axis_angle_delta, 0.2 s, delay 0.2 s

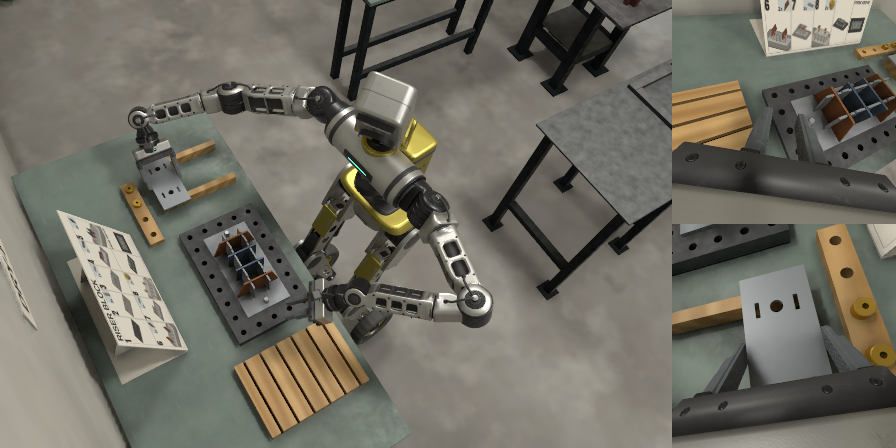R 485 -451 20, 9 63 -77, 99 -13 0, 90. L 468 173 142, 61 -50 -61, -63 -78 0, 30. Base. Camera 910 611 1658, -40 -32 -86, -76 63 12

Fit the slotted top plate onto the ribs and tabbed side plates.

right position: -0.1 1.7 7.6; rotation: 0.47 -0.83 -0.29 0.4; gripper: 7.9
left position: 0.0 0.1 0.0; rotation: -0.56 -0.82 -0.08 0.1
base: 0.0 0.0 0.0
